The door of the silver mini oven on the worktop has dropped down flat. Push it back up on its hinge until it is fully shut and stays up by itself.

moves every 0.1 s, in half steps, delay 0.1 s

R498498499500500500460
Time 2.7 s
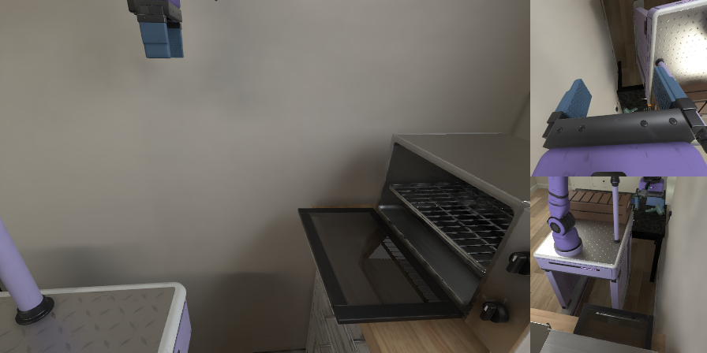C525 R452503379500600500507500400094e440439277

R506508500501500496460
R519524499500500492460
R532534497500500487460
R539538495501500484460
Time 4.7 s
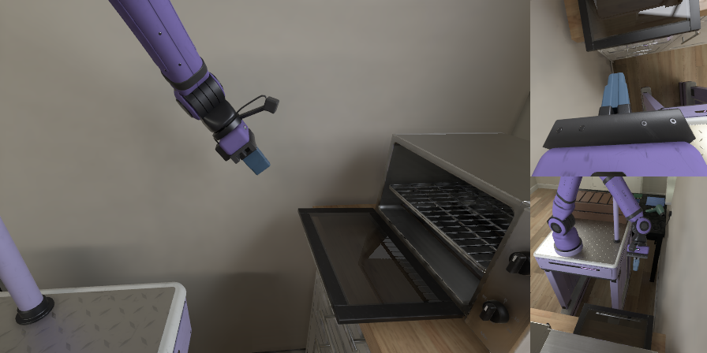C525 R499562377565576505507500400000e440450306

R525548495503500484500e481530551
R511518497
R501500498501500498500
hold
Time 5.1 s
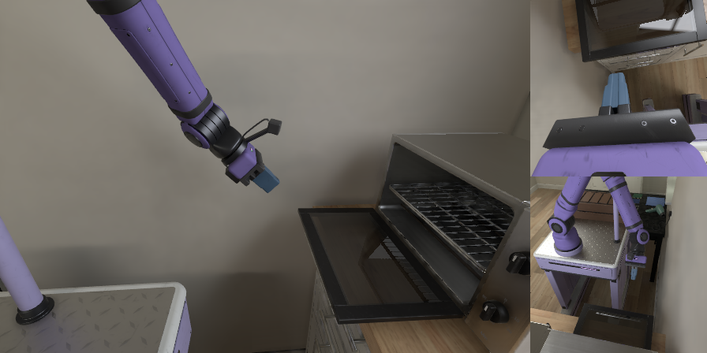C525 R502569377570571505507500400000e438454313

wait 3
R496496499
hold
hold
R501504498501500498500
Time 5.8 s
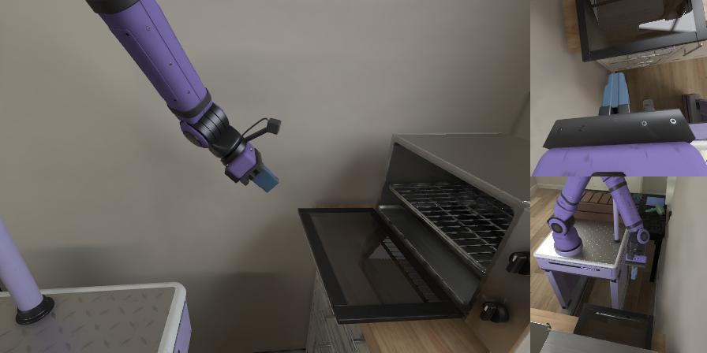C525 R502568377570571505507500400000e438454313

R509528497500500492500
R520552497501500484500e490538555
R526562497502500480500e507546561
R526560495502500480500e521546556
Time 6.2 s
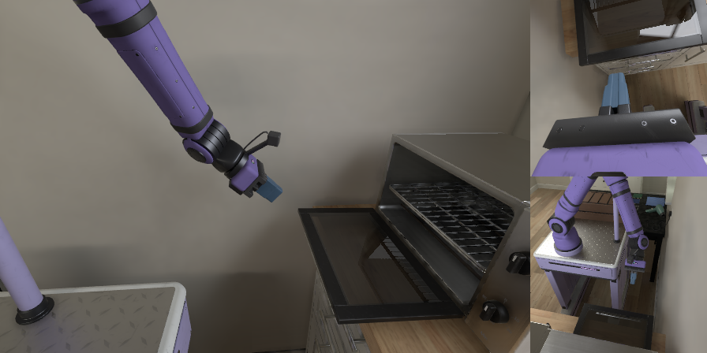C525 R506578376577564505507500400000e438461323

R522556496501500482500e521546554
R518556497501498484500e522548552
R516556496503498484500e516552553
R514554496503500484500
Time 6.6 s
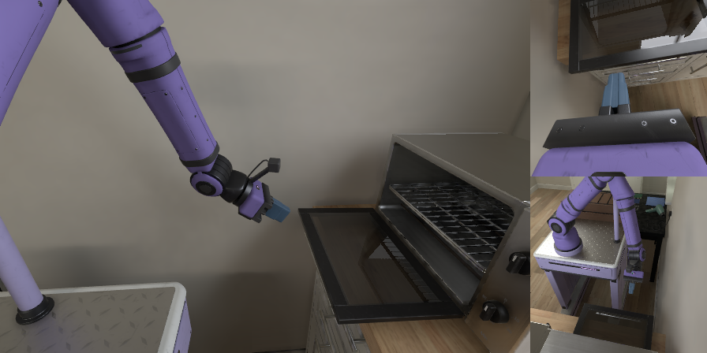C525 R511591376584553507508500400000e442471334

R510552495502500486500
R510550495500500485500
R507546496500500487500
R503544497502500488500
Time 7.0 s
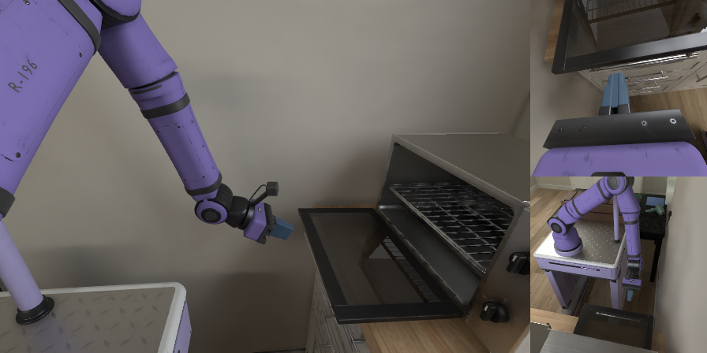C525 R514603375589544506507500400000e441484345

R503540497502500488500e525544528
R503536497501500490500e577532515
R505532497500500492500e601526503
R502528501502500494500e590526500
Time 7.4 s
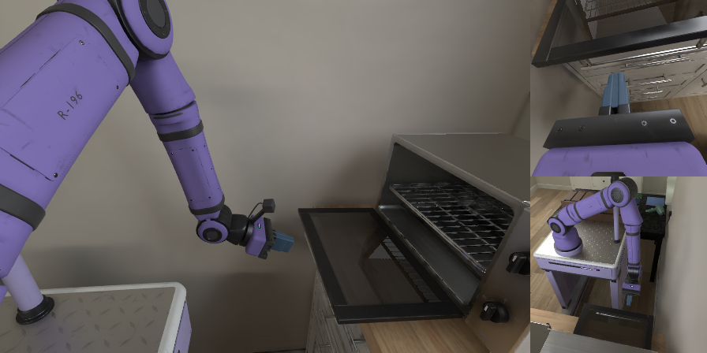C525 R515611375593537507507500400000e454492349

R500516500501500496500e552518499
Re517506499
R496498499
hold
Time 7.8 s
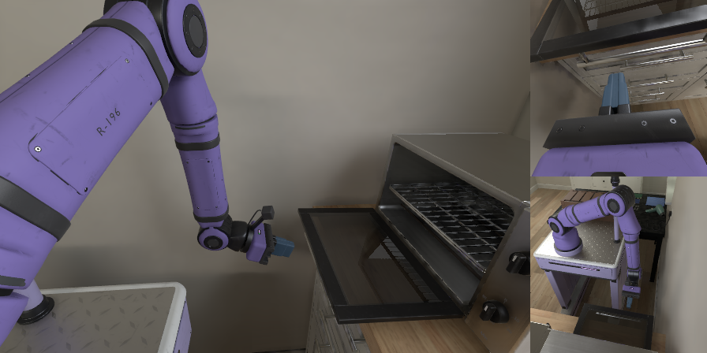C525 R515614375593536507507500400000e461494349

hold
hold
R501508498e519510499
R501520498e537520501
R504528499e543528504
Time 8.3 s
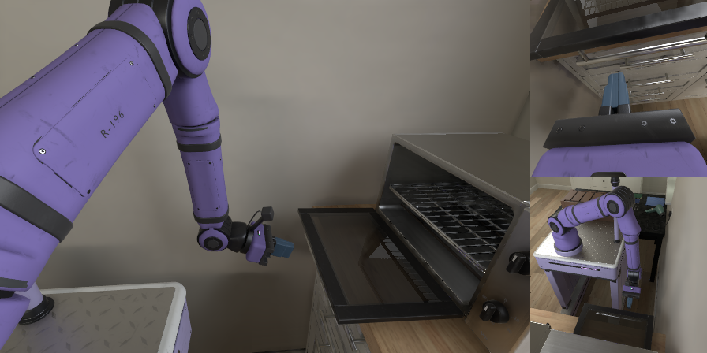C525 R515616375593536507507500400000e465496349

R508528502e539530503
R512530502e539530503
R515526498e535528502
R519524499e530526503
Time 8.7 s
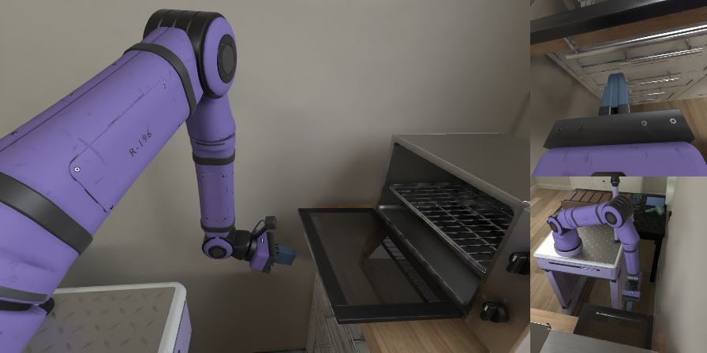C525 R518623376593536507507500400000e473503350

R525520501e525522501
R527516500
R529508500
R529504500
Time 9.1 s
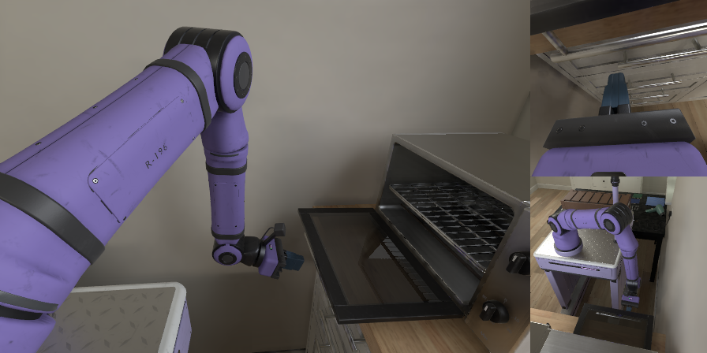C525 R524627376593536507507500400000e478507350

R527500500
R525496499
R523496499
R513496500
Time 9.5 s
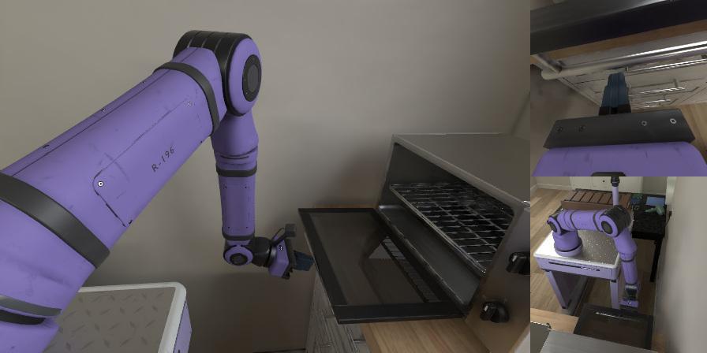C525 R530627376593536507507500400000e481508349

hold
hold
hold
R496494499
R499490498
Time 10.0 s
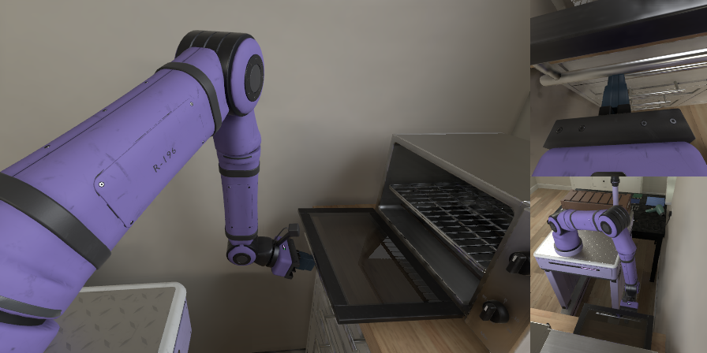C525 R531626376593536507507500400000e481507348

R499486498
R499486498
R498486499501500502500
R498488499
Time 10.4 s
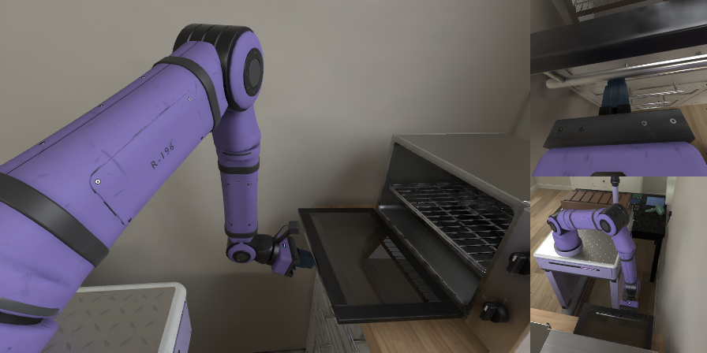C525 R531624376593537507507500400000e481505347

R496488499499500504500
R494488498499500504500
R496486499
R496486499499500502500
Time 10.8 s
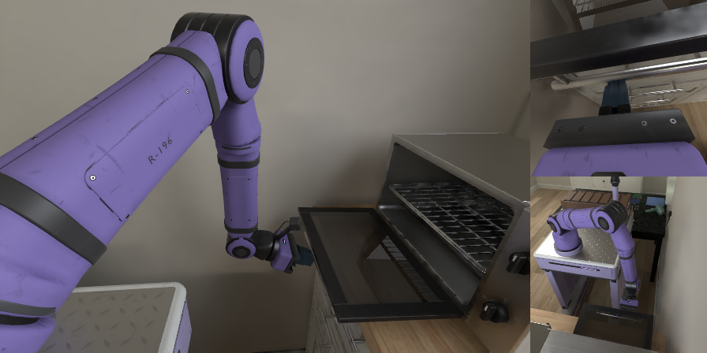C525 R530622376592539507507500400000e481502346

R496484499501500504500
R496484499501500504500
R498486499499500504500
R498486499
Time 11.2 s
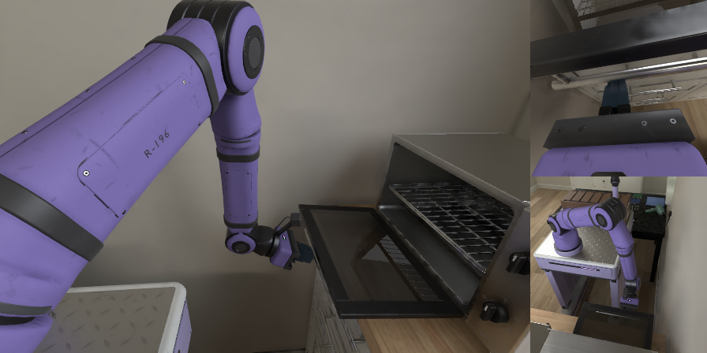C525 R529620376591542507507500400000e481499344

R498486499501500502500
R498486499501500504500
R498488499
R498492499499500502500
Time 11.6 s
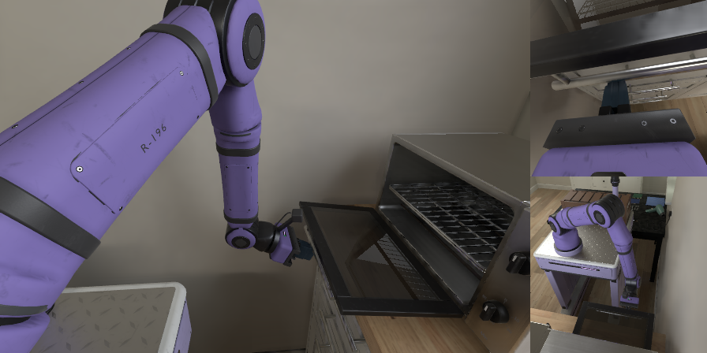C525 R529617376590544507507500400000e481496342

hold
hold
R498496499
R496490499499500502500
R496482499501500504500
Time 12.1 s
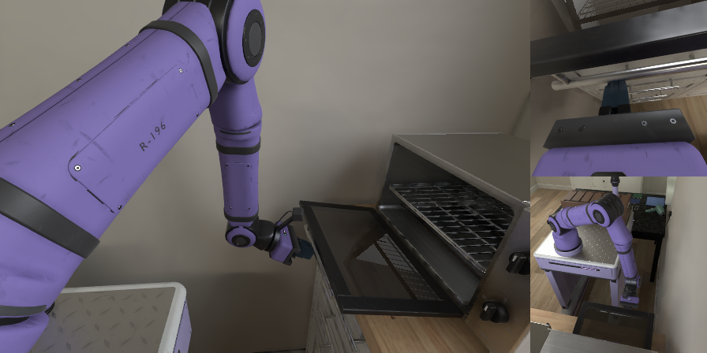C525 R529617376589544506507500400000e481495341

R497474497500500506500
R499470496500500508500
R499466496499500510500
R499464496498500512500
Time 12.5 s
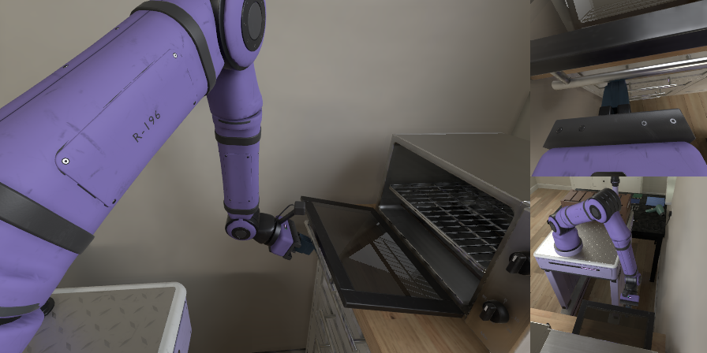C525 R529612376587549507507500400000e482488337

R499462496498500512500
R501462498498500512500
R501464498500500513500
R502464499501500511500
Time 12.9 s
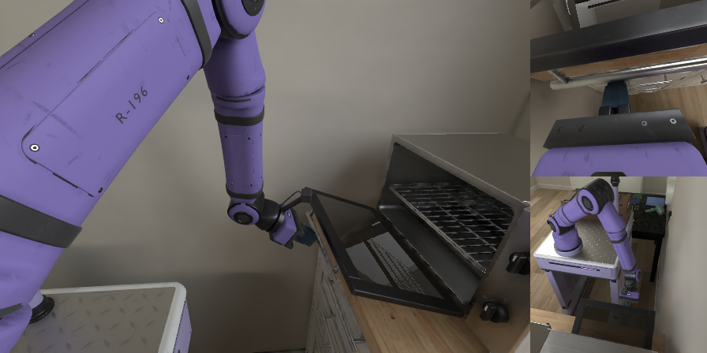C525 R529604376582557506507500400000e482479329

R504466499499500510500
R506466500498500512500
R508464502498500512500
R508462502498500512500
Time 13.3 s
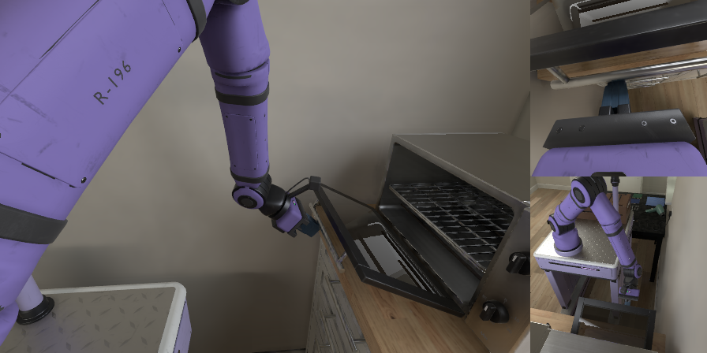C525 R530597376576564506508500400000e482473323

R510464503500500513500
R510466501500500513500
R513466500499500510500
R515466500499500510500
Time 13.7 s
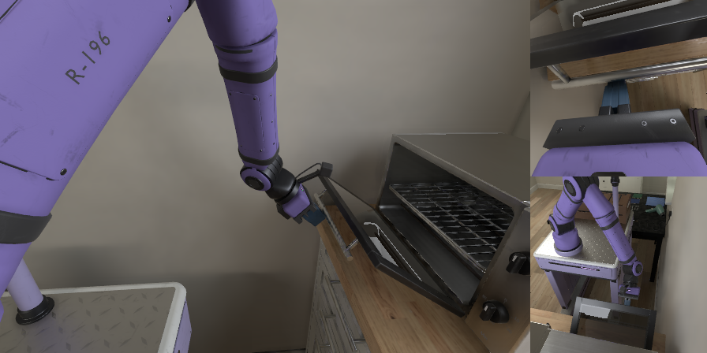C525 R532590376570571505508500400000e483467316

R516468503498500512500
R518468503498500512500
R520468502500500513500
R518468501500500513500
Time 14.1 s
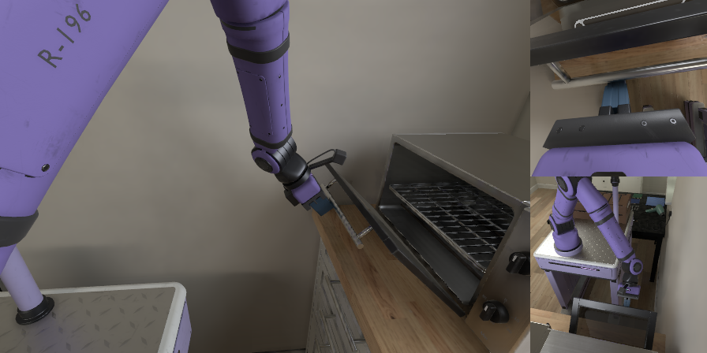C525 R536583377563577505508500400000e485464310

R519468499498500512500
R520470497498500512500
R520470497499500510500
R519470499498500512500
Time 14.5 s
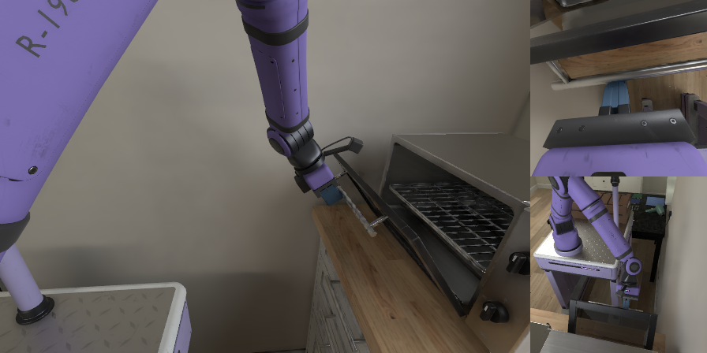C525 R540576377556583504507500400000e488462304

R519470499498500512500
R521472500498500512500
R523474501500500513500
R523478501501500511500
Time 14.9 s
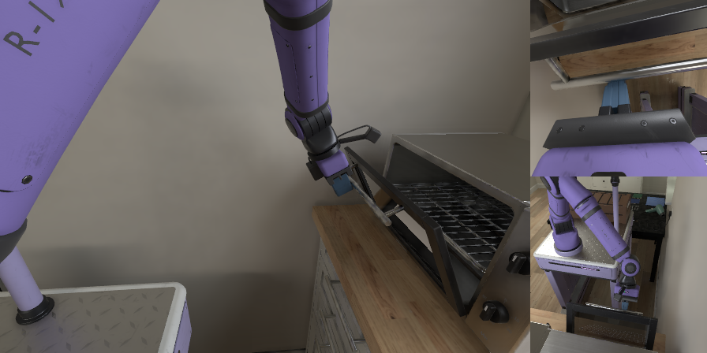C525 R545571377548588503507500400000e492462299

R525480501499500510500
R527480502498500512500
R527482502498500512500
R525482501499500510500
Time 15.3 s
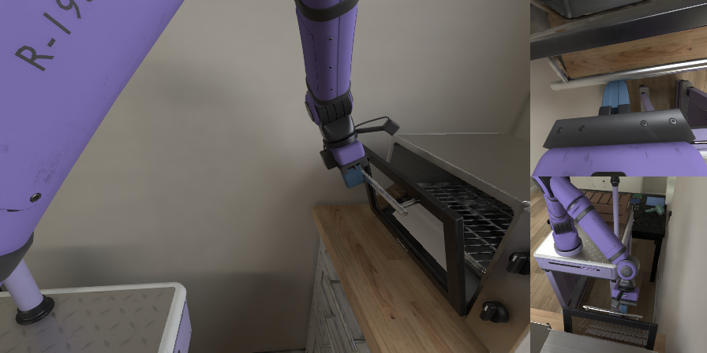C525 R551566378540592503507500400000e498464296

R523484501500500508500
R521486500500500508500
R518488501500500508500
R516490501500500508500
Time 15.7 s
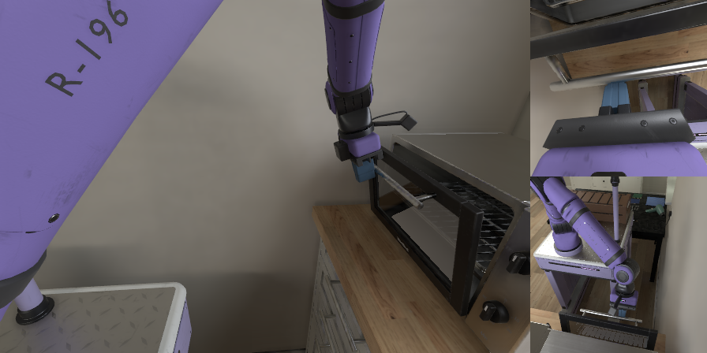C525 R556563378533594502508500400000e502466294

R515490500500500506500
R514490502500500506500
hold
hold
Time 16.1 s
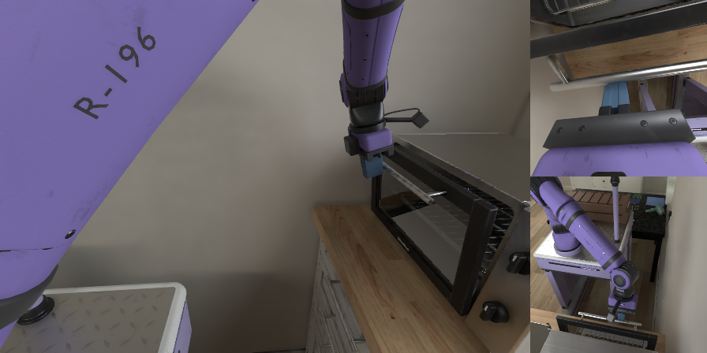C525 R560562379528596502507500400000e505468293

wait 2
R499496498
R501496498
R504494501499500502500
R506494502499500504500
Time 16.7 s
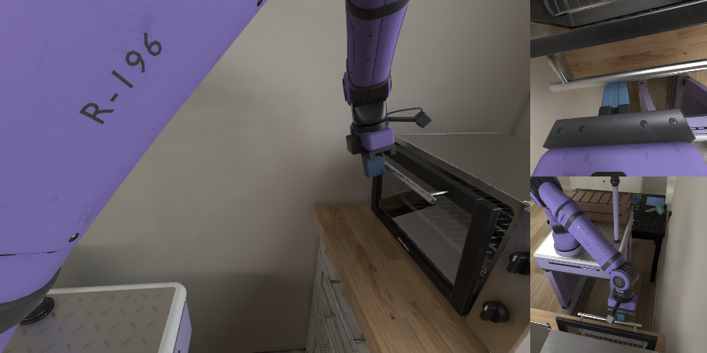C525 R560561379528596502507500400000e505468293

R506494500
R504496499499500502500
R504496499501500502500
R504496499501500504500
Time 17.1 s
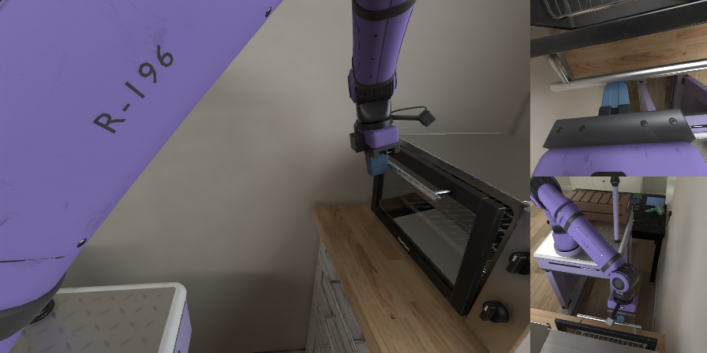C525 R562561379526597502507500400000e507469293

R504494499
R504494499499500502500
R504494499499500502500
R506494500499500504500
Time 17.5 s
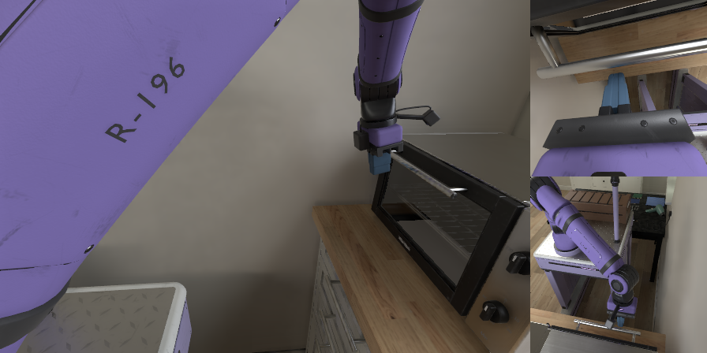C525 R563560379524597502508500400000e508470293

R506494502
R504494499
R502496499499500502500
R502496499
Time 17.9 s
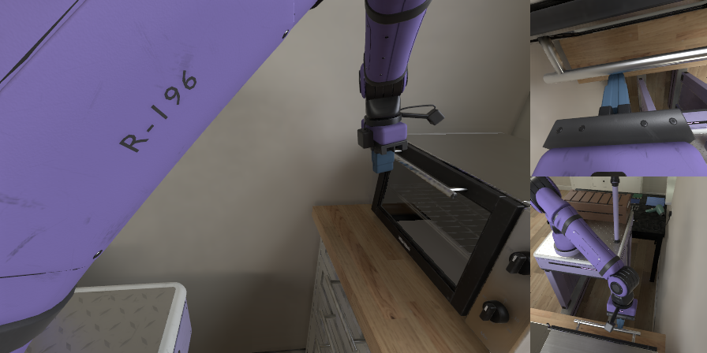C525 R564559379522598501508500400000e509472293

R501496498501500502500
R501494498
R502496499
R502498501
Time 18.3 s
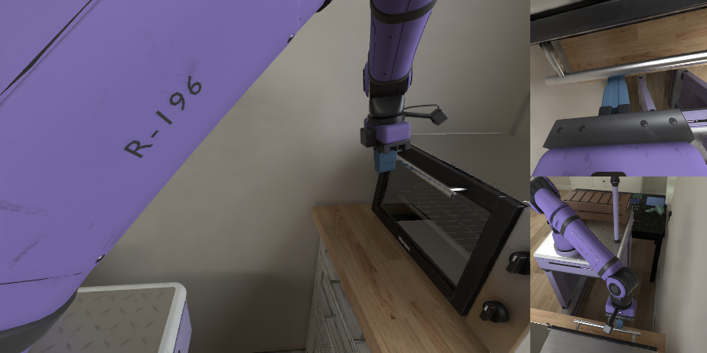C525 R565559379520598502508500400000e510472292

R502498499499500502500
R502496499
R504496499
R502496499499500502500
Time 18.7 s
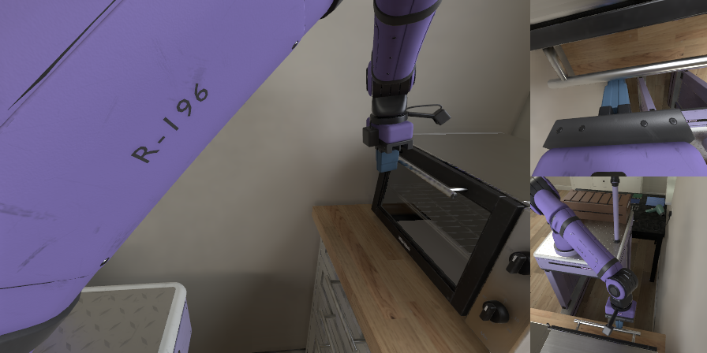C525 R566558379519598501508500400000e511473292

hold
R501496498
R502496499
R502496499499500502500
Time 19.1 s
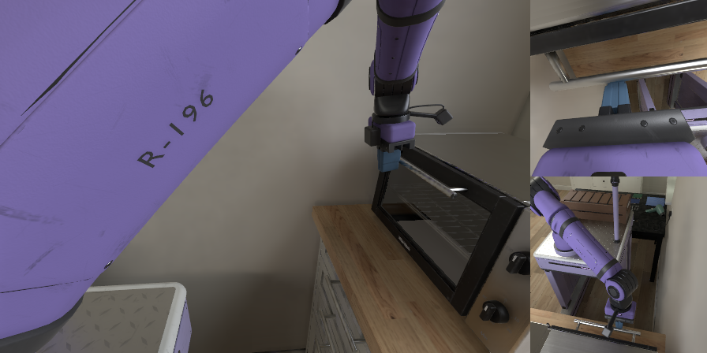C525 R567558379518598501508500400000e511473292

R504496499
R498498499
hold
hold
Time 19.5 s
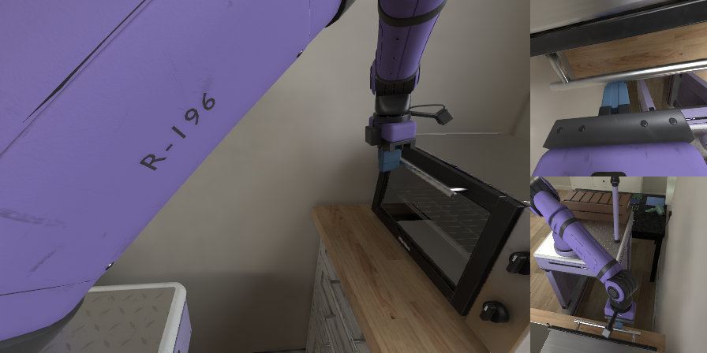C525 R567558379518598501508499400000e512474293

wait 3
R497496497500500500540
R487496496500500500540
R474494496502500501540
R463490497502500501540
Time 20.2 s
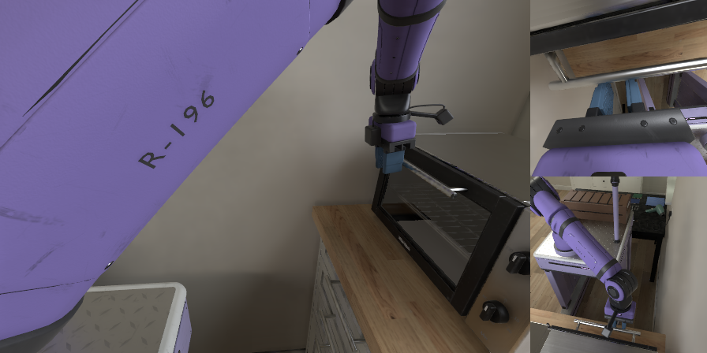C525 R565558379517598501507500400051e510472292

R457488496500500500540
R453484496498500499523
R451482496
R449476497500500500500
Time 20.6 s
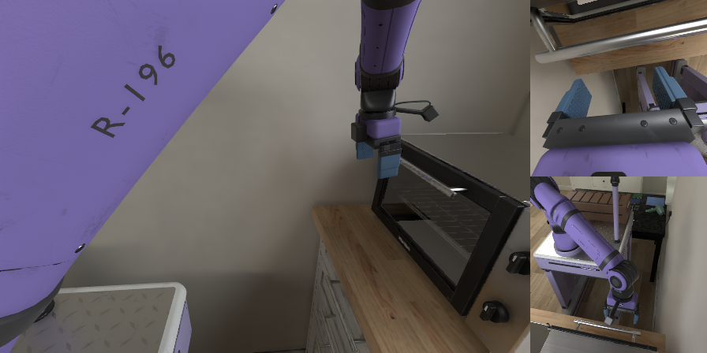C525 R556556378517598501508500400094e505467291

R449470495
R449466495
R450464493
R454464495
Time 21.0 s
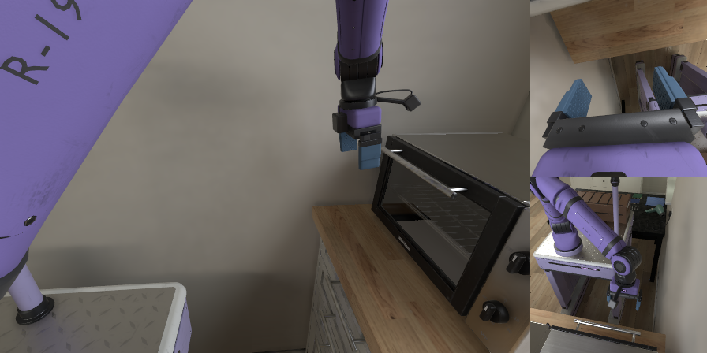C525 R546549377518598501507500400094e497460288

R459464496e479480485
R465468498
R471472498
R482482499
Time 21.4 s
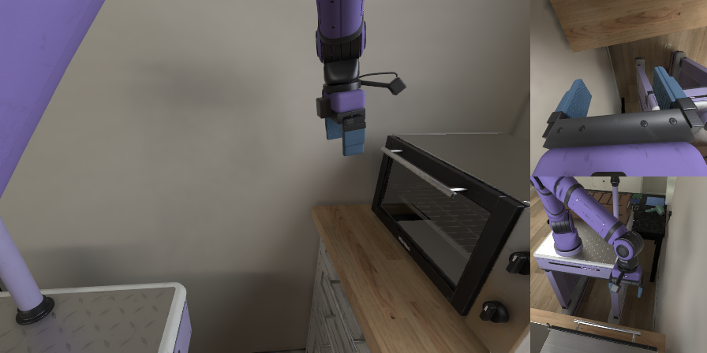C525 R537542377517598501507500400094e493456285

hold
R498498499
hold
hold
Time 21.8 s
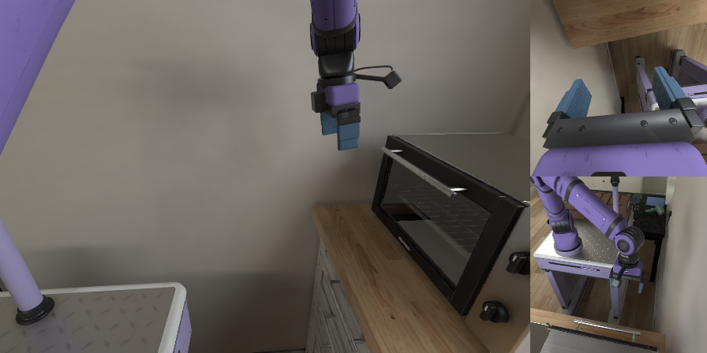C525 R536541377517598501507500400094e492456285

hold
hold
hold
hold
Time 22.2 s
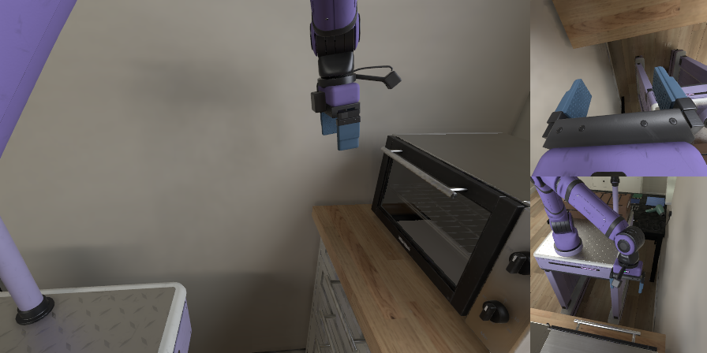C525 R536541377517598501507500400094e492456285

hold
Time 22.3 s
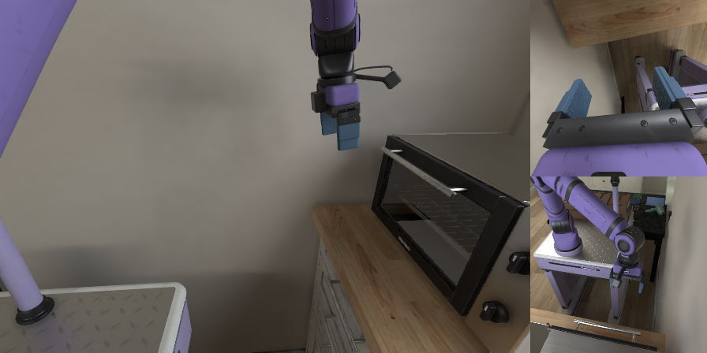C525 R536541377517598501507500400094e492456285

hold
hold
hold
hold
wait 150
done
